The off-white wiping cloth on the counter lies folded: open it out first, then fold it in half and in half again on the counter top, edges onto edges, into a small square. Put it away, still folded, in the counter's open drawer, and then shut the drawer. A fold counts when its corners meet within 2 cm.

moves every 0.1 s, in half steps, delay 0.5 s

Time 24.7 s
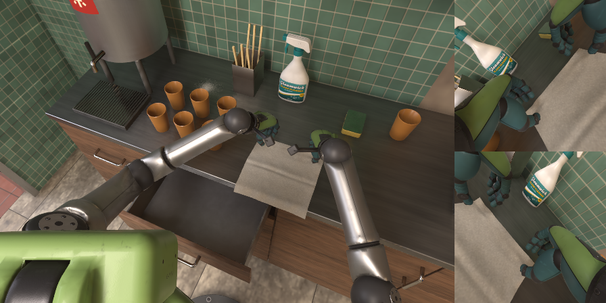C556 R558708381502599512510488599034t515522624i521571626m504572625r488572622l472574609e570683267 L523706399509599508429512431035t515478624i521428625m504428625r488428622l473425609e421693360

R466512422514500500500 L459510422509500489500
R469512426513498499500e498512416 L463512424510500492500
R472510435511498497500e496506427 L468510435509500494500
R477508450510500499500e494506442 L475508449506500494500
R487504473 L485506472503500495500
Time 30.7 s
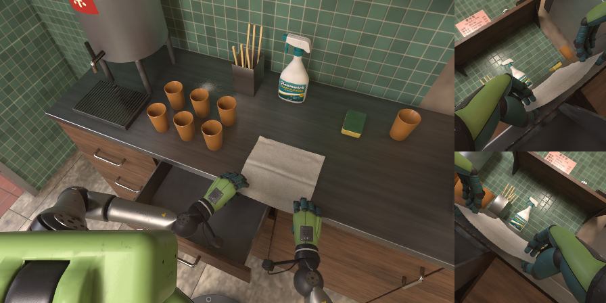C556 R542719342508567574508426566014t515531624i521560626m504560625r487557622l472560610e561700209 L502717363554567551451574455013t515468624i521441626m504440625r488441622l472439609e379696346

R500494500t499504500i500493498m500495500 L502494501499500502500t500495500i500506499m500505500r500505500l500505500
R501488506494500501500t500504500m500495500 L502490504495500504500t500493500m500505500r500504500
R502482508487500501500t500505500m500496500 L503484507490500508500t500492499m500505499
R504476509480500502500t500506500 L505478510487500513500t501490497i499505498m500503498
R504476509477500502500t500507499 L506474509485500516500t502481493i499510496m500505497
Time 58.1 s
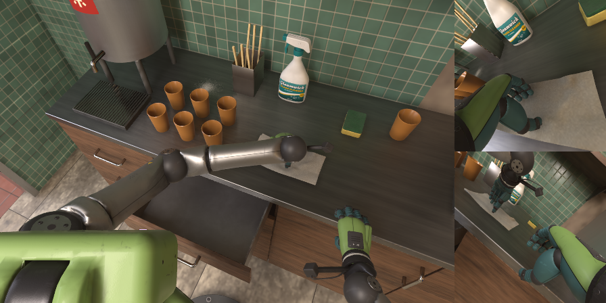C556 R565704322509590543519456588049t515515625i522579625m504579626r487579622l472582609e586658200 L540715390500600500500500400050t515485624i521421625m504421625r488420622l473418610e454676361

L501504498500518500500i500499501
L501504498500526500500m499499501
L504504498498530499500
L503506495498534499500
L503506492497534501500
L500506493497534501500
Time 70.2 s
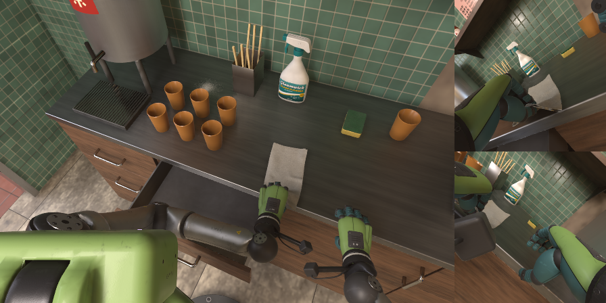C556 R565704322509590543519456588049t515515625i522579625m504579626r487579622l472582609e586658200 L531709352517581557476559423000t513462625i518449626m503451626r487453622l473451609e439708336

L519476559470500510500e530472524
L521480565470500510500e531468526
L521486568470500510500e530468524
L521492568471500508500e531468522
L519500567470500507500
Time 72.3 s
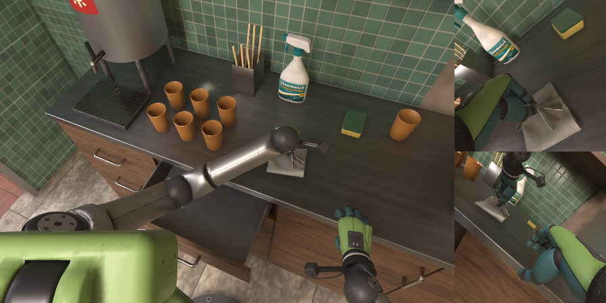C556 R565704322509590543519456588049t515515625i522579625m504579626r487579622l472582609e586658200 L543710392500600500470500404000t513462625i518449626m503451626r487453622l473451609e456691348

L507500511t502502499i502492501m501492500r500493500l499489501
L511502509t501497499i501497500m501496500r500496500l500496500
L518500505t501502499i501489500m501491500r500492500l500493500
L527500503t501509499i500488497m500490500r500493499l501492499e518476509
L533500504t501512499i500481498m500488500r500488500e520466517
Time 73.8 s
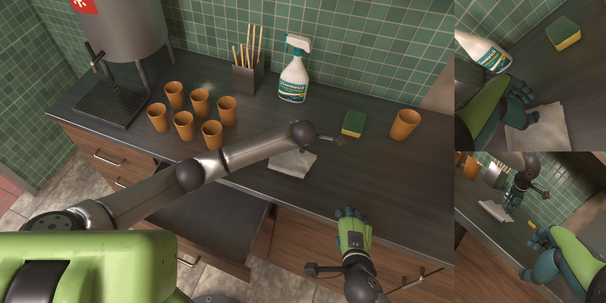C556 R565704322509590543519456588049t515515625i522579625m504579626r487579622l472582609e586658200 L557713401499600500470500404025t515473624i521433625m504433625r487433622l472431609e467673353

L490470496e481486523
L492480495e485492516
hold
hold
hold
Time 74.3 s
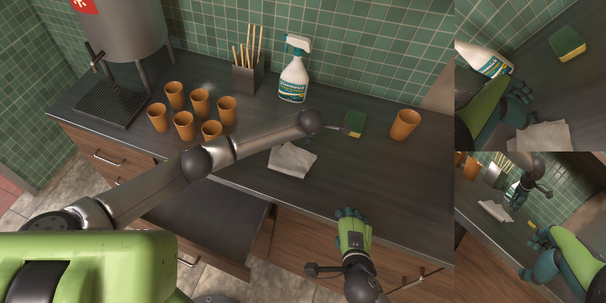C556 R565704322509590543519456588049t515515625i522579625m504579626r487579622l472582609e586658200 L560708406500600500471500404024t515473624i521434625m504433625r487433622l472431609e471663355

L490502501493504503500t500501500e492494509
L480504502487510506500i500499500m500499500r500499500l500499500e484488518
L472504504480514509500e481488519
L467504503477516509500t500501500r500499500
L465506504475518510500i500499500m500499500r500499500l500499500
L467508503475518510500t500501500
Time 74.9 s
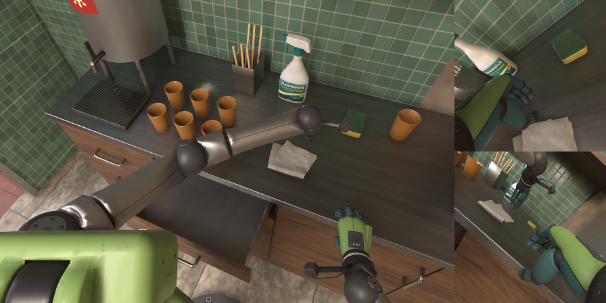C556 R565704322509590543519456588049t515515625i522579625m504579626r487579622l472582609e586658200 L559705405499600500470499405024t515473624i521434625m504433625r487433622l472431609e468661358

L471512505479514511500
L473518505483512508500
L481520504487508506500
L485518505492506505500
L494510501
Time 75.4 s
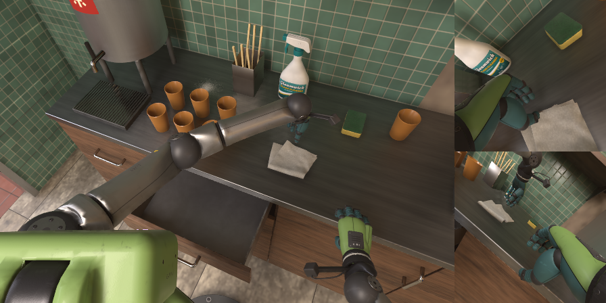C556 R565704322509590543519456588049t515515625i522579625m504579626r487579622l472582609e586658200 L550707405489598481458478412027t515474624i521432625m504432625r487432622l472430609e464659362

hold
hold
hold
L500502500
L500508500
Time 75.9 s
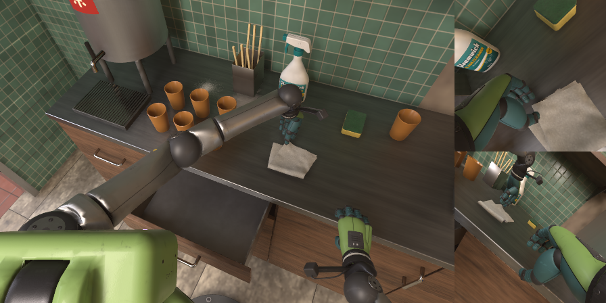C556 R565704322509590543519456588049t515515625i522579625m504579626r487579622l472582609e586658200 L544711406481593470452464420027t515474624i521432625m504432625r487431622l472430609e465659362

L500512500
L499510497
L499508497
L498510499
L500510500
L500498500
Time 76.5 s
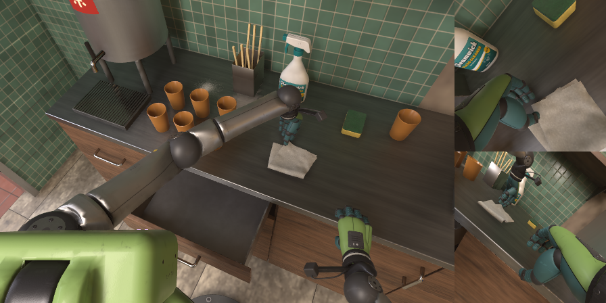C556 R565704322509590543519456588049t515515625i522579625m504579626r487579622l472582609e586658200 L544713406481594470452465420027t515474624i521432625m504432625r487431622l472430609e465659361

L498498499i500497501
hold
Li500499500
hold
hold
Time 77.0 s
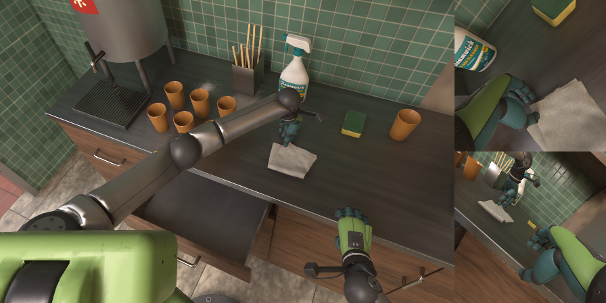C556 R565704322509590543519456588049t515515625i522579625m504579626r487579622l472582609e586658200 L544714405481594470452465420027t515474624i521433625m504432625r487431622l472430609e465660361

L497502493498500499500t500499500r500502500l500502500
L495502490501500498500t501494499i500502500m500501500r500505500l500505500
L495502490505500496500t501488497i500506499m500503499
L495504490509500494500t501488497i500506499m500504499r500504500l500504500
L494500491511500493500t501485496i500508498m500505499r500503500l500503500
L495498490511500493500t501487496i500508498m500505499
L497496493509500494500m500504499r500502500l500502500
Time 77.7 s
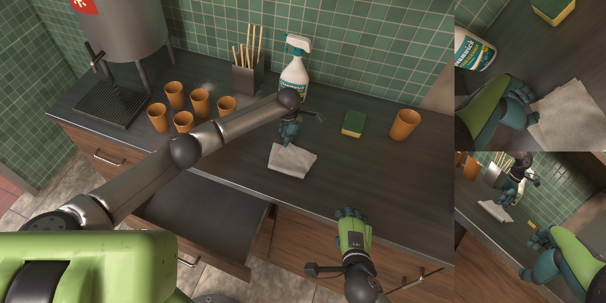C556 R565704322509590543519456588049t515515625i522579625m504579626r487579622l472582609e586658200 L544714405482594470452465420027t515474624i521432625m504432625r487432622l472430609e463662362

L498496496508500495500t501494498i499505499m500504499r500503500l500503500
L499496497i499505499r500503500l500503500
L498496499501500498500t501494498i499506499m500503500r500503500l500503500
L499496502t501493498m500503500r500503500l500502500
L500496500i500507498l500502500
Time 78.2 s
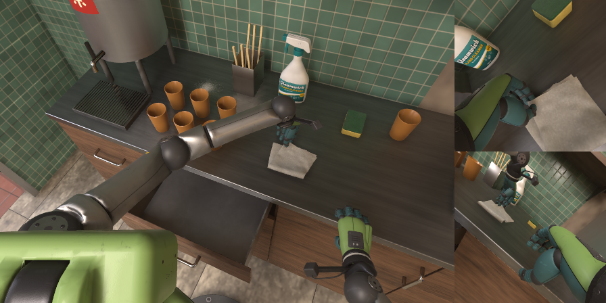C556 R565704322509590543519456588049t515515625i522579625m504579626r487579622l472582609e586658200 L543714402487597479450475417000t516455619i521442623m504438624r487438622l472436609e454668365

L501492498t501491497i500508498m500503500r500503500l500503500
L498488499
L496486500t501491496i500509497m500503499r500502500
L496486500t501490496i500509497m500503499r500502500l501502500
Lt501489496m500503499
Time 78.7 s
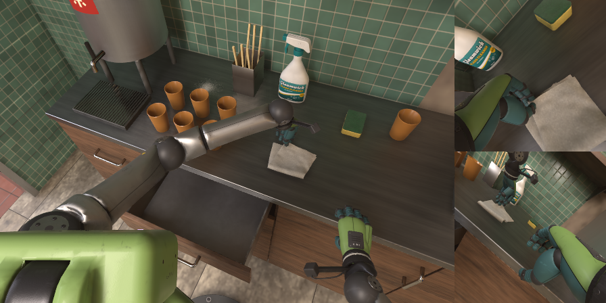C556 R565704322509590543519456588049t515515625i522579625m504579626r487579622l472582609e586658200 L542713402489598482450479416000t516455620i520442624m504442624r487442622l472440609e453668366

Li499509497
L500500500i499510497r500501500l500501500
Lt501489495m500503499r500501500l500501500
Li499511496m500504499r500502500
Lt501488495l500501500
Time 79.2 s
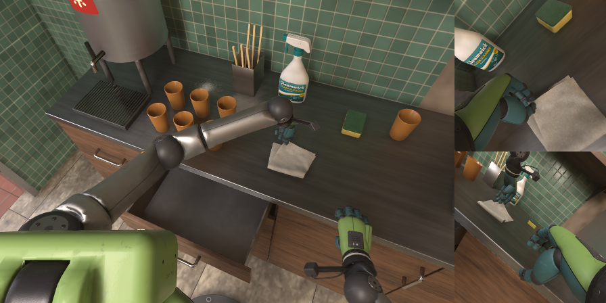C556 R565704322509590543519456588049t515515625i522579625m504579626r487579622l472582609e586658200 L542710402490598482450479416000t516455621i521443625m504445623r487446622l472444609e452667367

Ll500501500
hold
Li500512496l500501500
hold
hold
Lt501487495m501504499r500501500l500501500
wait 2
Lt501487494m500505498r500501500
Li498512495l500501500
hold
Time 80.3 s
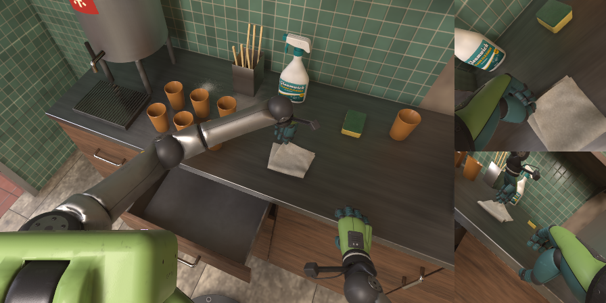C556 R565704322509590543519456588049t515515625i522579625m504579626r487579622l472582609e586658200 L542710402489598481450479416000t516454622i522443626m504446625r487449622l472447609e452667367

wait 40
L494494501500498500500
L490488505500494500500
L481486507500488500500
L477490507500484500500
L474498507500482500500
L474504507499482502500
L478508505499484502500
L482512503500486500500
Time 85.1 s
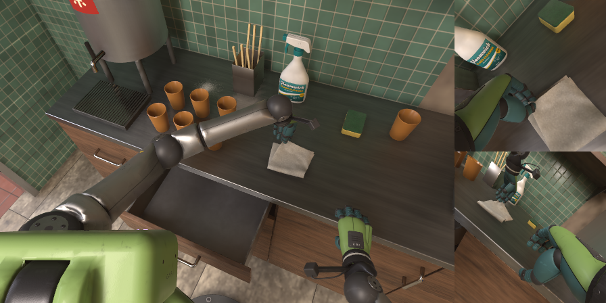C556 R565704322509590543519456588049t515515625i522579625m504579626r487579622l472582609e586658200 L540708403490598481452479415000t516454622i521443625m504446625r487450622l472448609e450667368

L487512501500490500500t502487494
L493510500501492503500
hold
L500500500500500500500
hold
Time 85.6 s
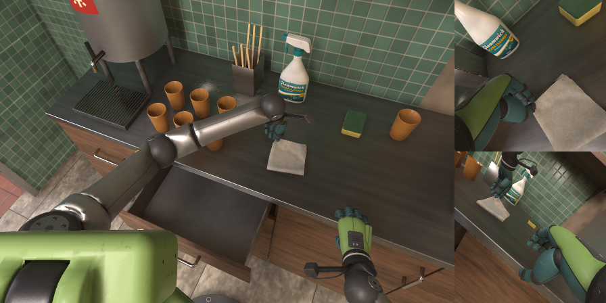C556 R565704322509590543519456588049t515515625i522579625m504579626r487579622l472582609e586658200 L534708404493598479467478408000t515454622i521443625m504446625r487450622l472448609e446669369

hold
hold
hold
hold
hold
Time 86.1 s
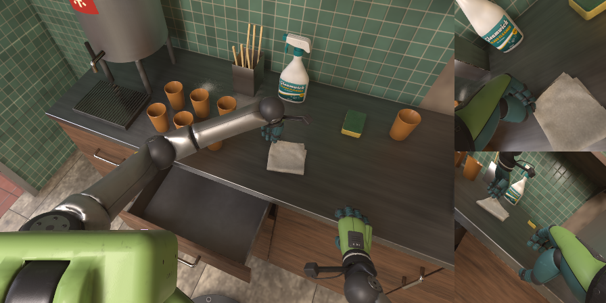C556 R565704322509590543519456588049t515515625i522579625m504579626r487579622l472582609e586658200 L532710404494598479471479407000t515454622i521443625m504446625r487450622l472448609e445670368

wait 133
L502498497500504500500
L506494494500508500500
L505496492500510500500
L506500487500510500500
L503506488500508500500
L503508492
L500512496500502500500
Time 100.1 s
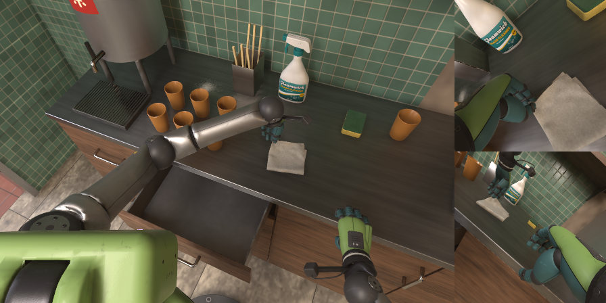C556 R565704322509590543519456588049t515515625i522579625m504579626r487579622l472582609e586658200 L533709404493598480468479408000t515454622i521444625m504446625r487450622l472448609e446670368

L501512498e496500502
L500508500
hold
hold
hold
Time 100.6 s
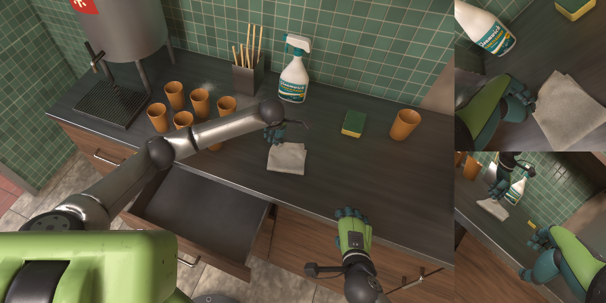C556 R565704322509590543519456588049t515515625i522579625m504579626r487579622l472582609e586658200 L534711401492598480463479410000t515454622i521444625m504446625r487450622l472448609e445671368

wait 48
L499500502500498500500t502488495i499511496m501504498l500499500
L497500505t501496499i500506498m501501499r500496500l500496500
L497498508500496500500t500509502i500498500m500495500r500493500l500491500
L500498512500494500500t500510502m500496500r500492500l500493500
L505496515497496501500t500517502i499492500m500490500r500492499l500491500
L508496517497496501500t500508501i500496500m500497500r500496500l500496500
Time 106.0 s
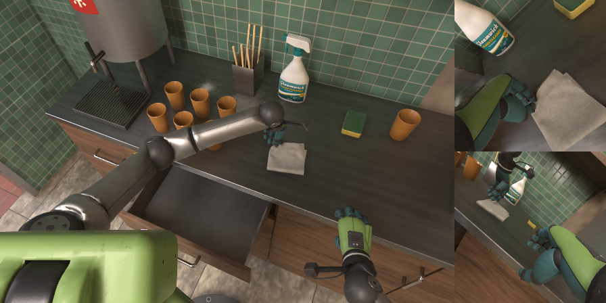C556 R565704322509590543519456588049t515515625i522579625m504579626r487579622l472582609e586658200 L533712401492598480463479410000t515454622i521444625m504446625r487450622l472448609e445671368

L514494518494496501500t500508500i500493500m500494500r500492500l500492500
L523494517492496502500t500502500i500498500m500498500r500495501l500496500
L534496514491492504500t500507500i500493500m500493500r500491500l500492500
L542498508493492503500
L543500499494494501500r500496500
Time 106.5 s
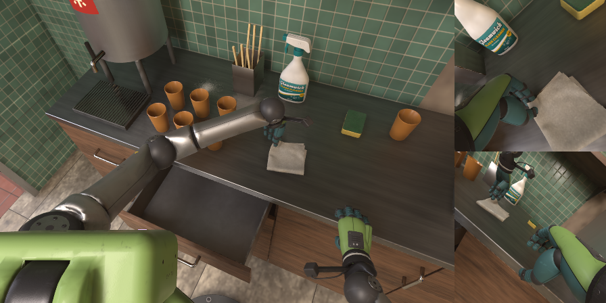C556 R565704322509590543519456588049t515515625i522579625m504579626r487579622l472582609e586658200 L534711405492597478467477408016t515469624i521438625m504437625r487440621l472437609e447669368

L539504494496494502500
L529506495
L518506495
Le506492499
L503502499
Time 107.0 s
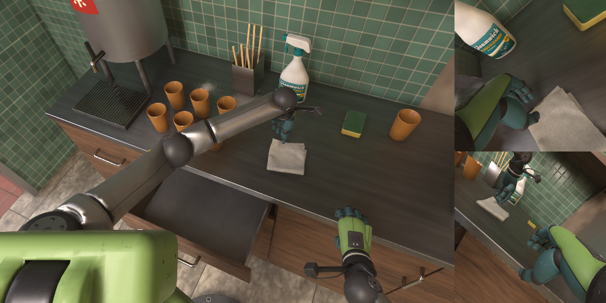C556 R565704322509590543519456588049t515515625i522579625m504579626r487579622l472582609e586658200 L544710407492595470473469409029t515476624i521431625m504431625r487430622l472428609e462661363

hold
hold
L504502486511496497500t500502500i500498500m500498500r500498500l500498500
L507504474522492495500t500503500i500497500m500497500r500497500l500497500
L507508474526494493500
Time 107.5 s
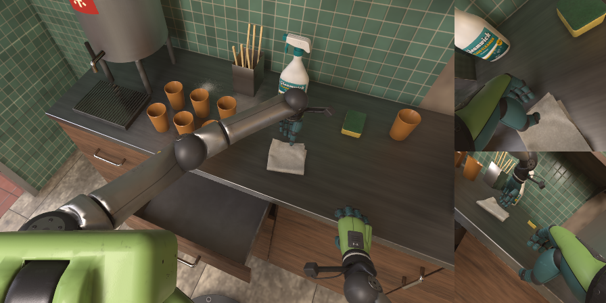C556 R565704322509590543519456588049t515515625i522579625m504579626r487579622l472582609e586658200 L548711406491595470474468409030t515476624i521431625m504431625r487430622l472428609e468658359

L503508483523496493500e473522509
L501508491512498496500
L500508496
hold
L500502500
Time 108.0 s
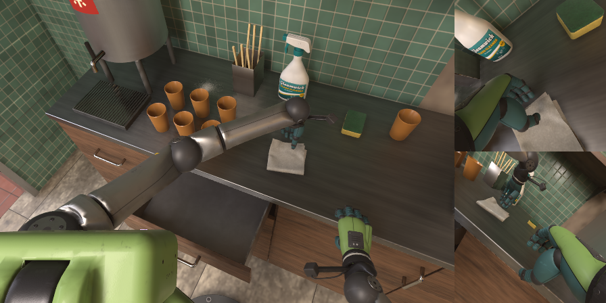C556 R565704322509590543519456588049t515515625i522579625m504579626r487579622l472582609e586658200 L549712402496598483477482404035t515478624i521428625m504428625r487428622l472426609e463664361

hold
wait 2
L498502499
L498506499
L500508500
L500508500
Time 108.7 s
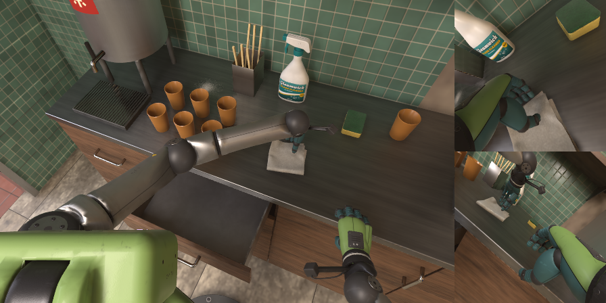C556 R565704322509590543519456588049t515515625i522579625m504579626r487579622l472582609e586658200 L549714401498599488478488403036t515479624i521428625m504428625r487427622l472425609e461666362

L500500500
hold
Li500499501
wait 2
Li500499500
L499502497504498500500i500501500r500503500l500503500
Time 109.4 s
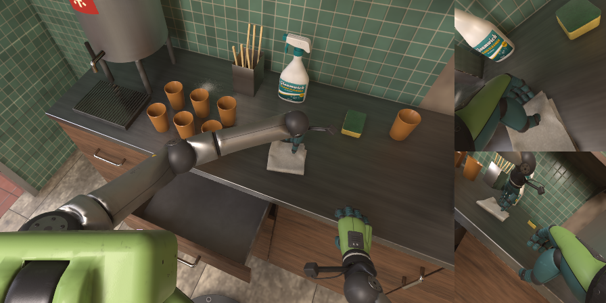C556 R565704322509590543519456588049t515515625i522579625m504579626r487579622l472582609e586658200 L549715401498599488478488403036t515479624i521428625m504428625r487427622l472425609e461666362

L500502493510498499500t500494499i500504499m500501500
L499502490508500498500t501488498i500507499m500502500r500505500l500505500
L498500492t501482496i500510498m500504499r500505500l500504500
L499500494499500502500m500504499l500504500
L499500494t499504502i500501501m500503501r500504500l500503500
L498498492503500499500t499507503i500500501m500503501r500505500l500505500
L498498492511500497500t499506503i500500501m500503501r500504500
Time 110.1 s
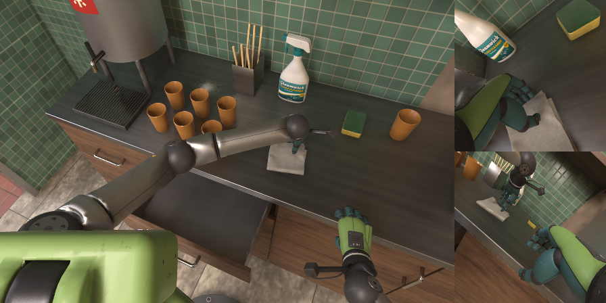C556 R565704322509590543519456588049t515515625i522579625m504579626r487579622l472582609e586658200 L549715400499600493478493403025t516471623i521433625m504429625r487431622l472429609e459668362

L498498492519500496500t500499501i500504500m500505500r500505500l501505500
L498496492522500495500m500505500
L498496492517500496500t500496500i500504500m500505500r500505500l500505500
L500498496508500498500t500496500i500504500m500505500
Lt500496500i500504500m500505500r500506500l500505500
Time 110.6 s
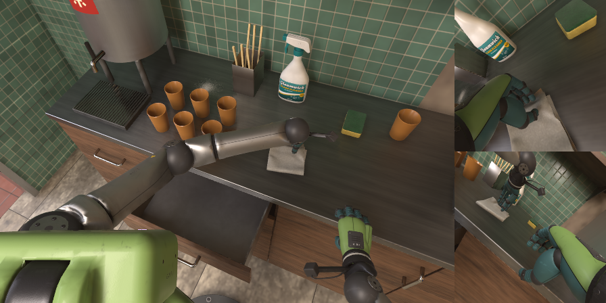C556 R565704322509590543519456588049t515515625i522579625m504579626r487579622l472582609e586658200 L549714399499600497478496402019t515470624i521437625m504434625r487438622l472435609e458669362

L498498499t500496500i500504500m500505500r500506500l500505500
L498496499t500496500i500504500m500505500r500506500l500505500
L500494500497500501500t500496500i500504500m500505500r500506500l500505500
L500490500494500501500t500496500i500504500m500505500r500505500l500505500
L499482497492500502500t500496500i500505500m500505500l500505500
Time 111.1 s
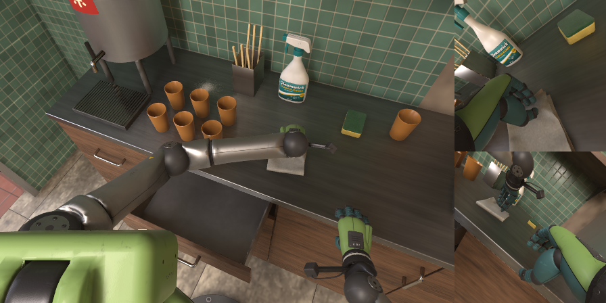C556 R565704322509590543519456588049t515515625i522579625m504579626r487579622l472582609e586658200 L548714398502600509479509403007t515465624i521443625m504442625r487444622l472441609e456671363

L498482496492500502500t500498500i500502500m500501500r500498499l500501500
L499490497t501490497i500506498m500503499l501498500
Lt501485495i499509497m500503498r500497500
Lt501489497i499506498m500502499
Lt500497499i499503499m500500499
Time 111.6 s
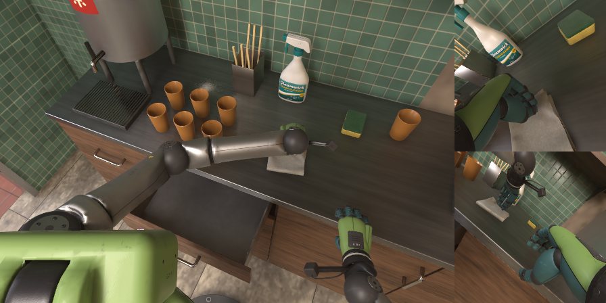C556 R565704322509590543519456588049t515515625i522579625m504579626r487579622l472582609e586658200 L548711397501600505479505402000t515460624i521448626m504449626r487452622l472449609e456669363

Lt501499500i500502499m500499500
Lt501498499
Lm500501500
Lm500501500
hold
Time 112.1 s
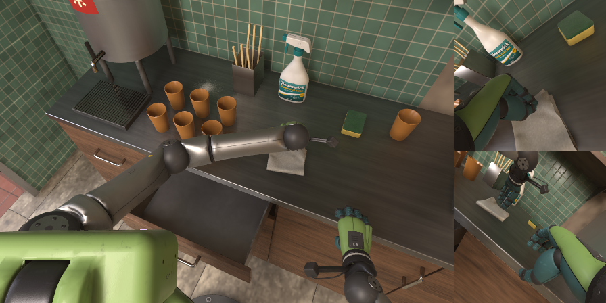C556 R565704322509590543519456588049t515515625i522579625m504579626r487579622l472582609e586658200 L548710397500600503478503402000t514458624i521449626m504450625r487449622l473447609e456669363

Li500499500
Lt501496499
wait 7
Lt500497498
Li501498500
Lt500496498
Lt501495499i501499500
L500500500500506500500i500498500r500499500l500499500
L501498503500516500500t501499499i501496500m500497500r500497500l500497500
L501496506499524502500t500504500i500491501m500493501r500494500l500495500
L502494508499532502500t500506500i501489501m500492501r500493500l500495500
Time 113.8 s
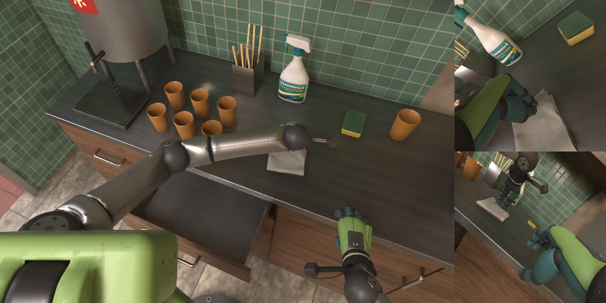C556 R565704322509590543519456588049t515515625i522579625m504579626r487579622l472582609e586658200 L548710397500600503478503402000t514461624i521451625m504451625r487449622l473447609e456669363

L503494507498536499500t500504500i500494500m500495500r500496500l500496500e474492519
L502494508498536499500t500505500i500491500m500495500r500495500l500494500
L502496508500536500500t501503500i500495499
L503498507500536500500t501504500i500494500m500495500r500496500l500495500
L501500506498536499500t501503500i500496499m500496500r500496500l500496500
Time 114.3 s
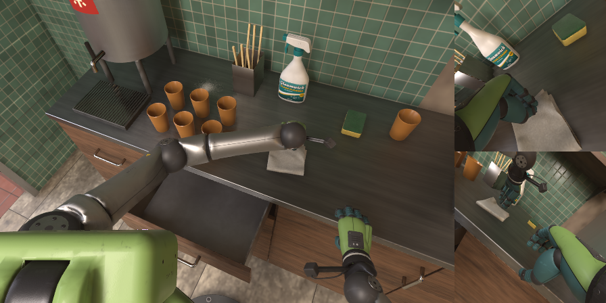C556 R565704322509590543519456588049t515515625i522579625m504579626r487579622l472582609e586658200 L548709398500600503462503408002t514463624i522446627m504445626r487444622l473443609e453669366

L502502504498536499500
L502504504500536500500t500502500i499498500m500497500r500497500l500497500
L503504507500536500500
L503502507499536502500t500502500i499498500m500498500r500498500l500498500
L504502505499534502500i500499500r500498500
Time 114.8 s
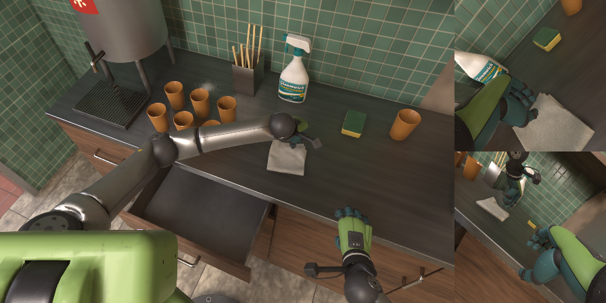C556 R565704322509590543519456588049t515515625i522579625m504579626r487579622l472582609e585658200 L549708399500600502435502424015t515468624i522438626m504439625r487439622l473436609e447667369

L504502505498536499500t500503500i500498500m500498500r500497500l500498500
L501504506498536499500r500498500l500498500
L501504506500536500500t500503500i500497500m500497500r500498500l500497500
L504502505500536500500i500498500
L504504505499536502500t500503500i500497500m500497500r500498500l500497500
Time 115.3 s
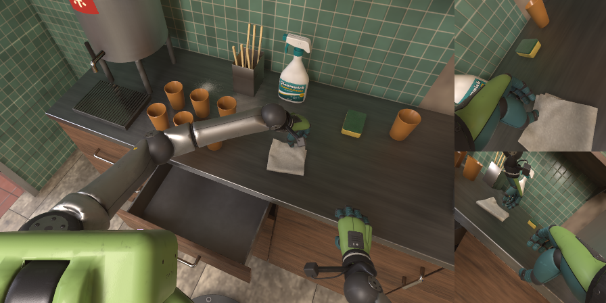C556 R565704322509590543519456588049t515515625i522579625m504579626r487579622l472582609e586658200 L550709401500600502413501450021t515471624i521435625m504435625r487435622l473433609e445666370

L503504507499536502500
L504502505500534500500m500498500r500498500l500498500
L501504503500528500500i500499500
L501502503500518500500
L501500503500508500500
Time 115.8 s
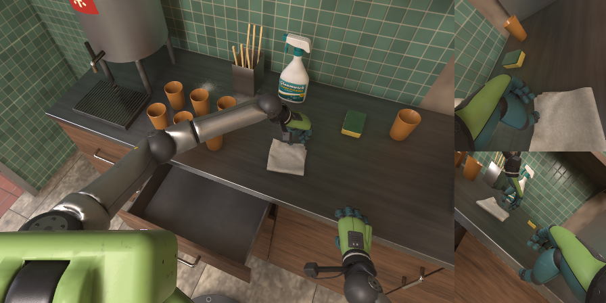C556 R565704322509590543519456588049t515515625i522579625m504579626r487579622l472582609e586658200 L551710402500600501401500483027t515474624i521432625m504432625r487432622l473429609e448665369

hold
L500500500
hold
L497506501
L496512500
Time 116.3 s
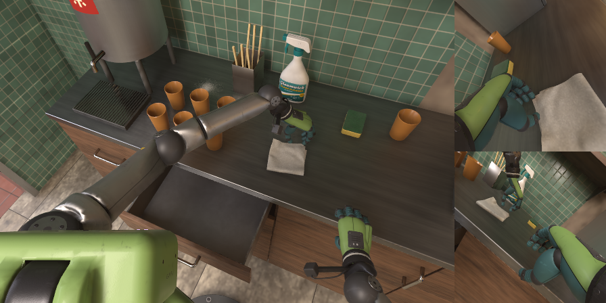C556 R565704322509590543519456588049t515515625i522579625m504579626r487579622l472582609e586658200 L551711403500600500400500508031t514476624i521430625m504430625r487430622l473427609e454663367

L494516501
L497516501
L498514499
hold
hold
hold
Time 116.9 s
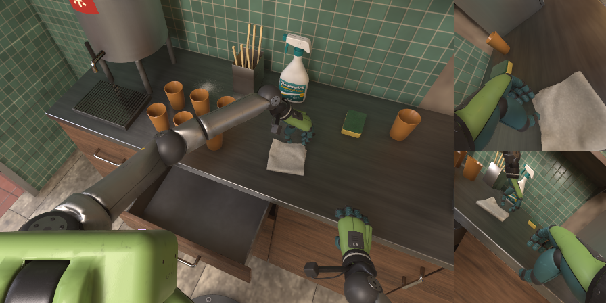C556 R565704322509590543519456588049t515515625i522579625m504579626r487579622l472582609e586658200 L551712403500600500400500508031t514476624i521430625m504430625r487430622l473427609e453664367

hold
L500502500
L500504500
L500504500
L500504500
L500506500t501501501
hold
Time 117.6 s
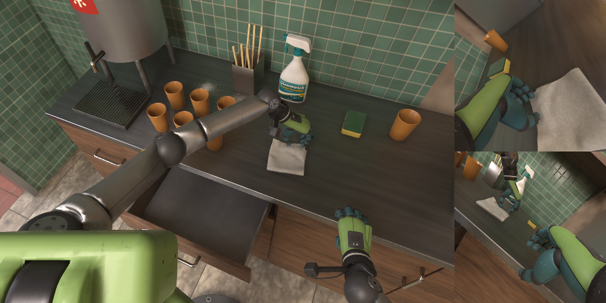C556 R565704322509590543519456588049t515515625i522579625m504579626r487579622l472582609e586658200 L550714403500600500400500508031t514476624i521430625m504430625r487430622l473427609e453665367

hold
L497506501t501497500i500502500m500501500r500504500l500505500
L494506501t501488498i500506499m500504499r500506500l500506500
L493504500t502481495i500510498m501506498l500506500
L493504500t502479493i500511497m501507498r500504500l500504500
L494504501t501485495i500509498m500506499r500504500l500504500
L494502501
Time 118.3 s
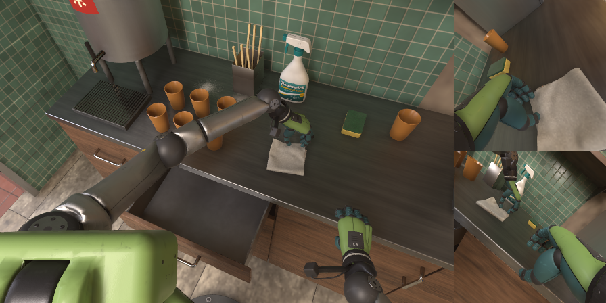C556 R565704322509590543519456588049t515515625i522579625m504579626r487579622l472582609e586658200 L550715403500600500400500508031t515476625i521430625m504430625r487430622l473428609e453665367

L494502501i500505499m500503500r500503500l500503500
L493504500t500494499i499506499m500503500r500503500l500503500
L493506500t500494498r500503500
L493506500t501493498i499507499m500503500r500503500l500503500
Lt501492497i500509497m500503499r500503500l500503500
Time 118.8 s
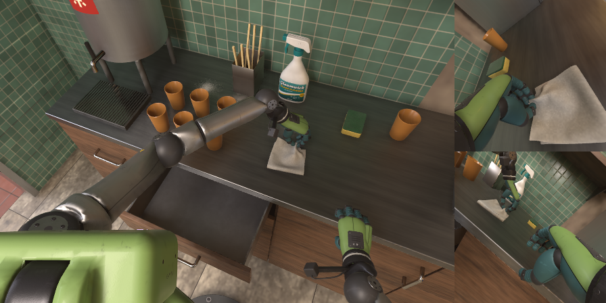C556 R565704322509590543519456588049t515515625i522579625m504579626r487579622l472582609e586658200 L549715403500600500400500508002t517456619i521440623m504438624r487438622l472436609e451666367

Lm500503499
L497506501t501491496i500509497m500503499r500502500l500502500
hold
hold
Lr500501500
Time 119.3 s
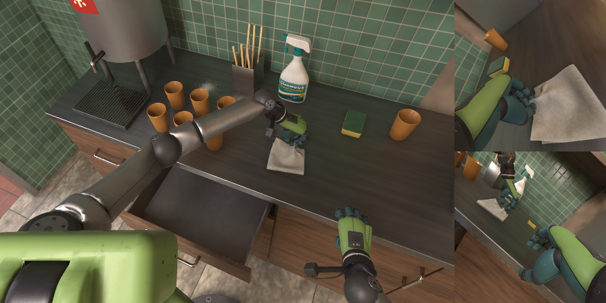C556 R565704322509590543519456588049t515515625i522579625m504579626r487579622l472582609e586658200 L548715403500600500400500508000t516456620i520441624m504442624r487442622l472440609e450667368

hold
Lt500490496i499510497l500501500
hold
Lm500502500
Lt501490496i500510497m500503500r500501500
hold
L497504501t501489496i500511497l500501500
L498498499m500503499r500501500
L499490497t501488496
L498482496i499512496r500502500l500501500
L498480496t501487495m501503499l500502500
hold
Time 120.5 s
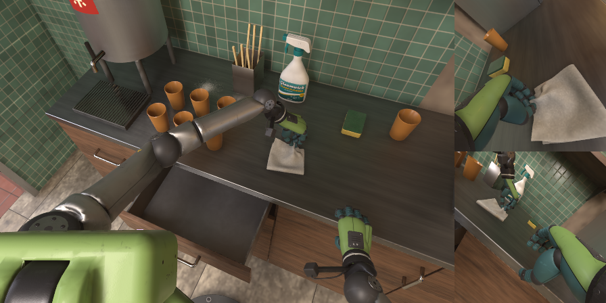C556 R565704322509590543519456588049t515515625i522579625m504579626r487579622l472582609e586658200 L547715403500600500400500508000t517456621i521441625m504444624r487446622l472443609e449667368

Lm501504499r500501500
Li500513495
Lt501487494
L500494496r500501500l501501500
L500484486
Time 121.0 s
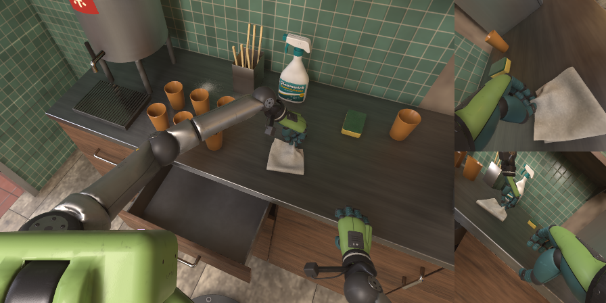C556 R565704322509590543519456588049t515515625i522579625m504579626r487579622l472582609e586658200 L547712403500600500400500508000t517456622i521441626m504445624r487447622l472445609e448666369

L495476478
L494470472
L491466469
L491466466
L490472468
L492476471i498513495
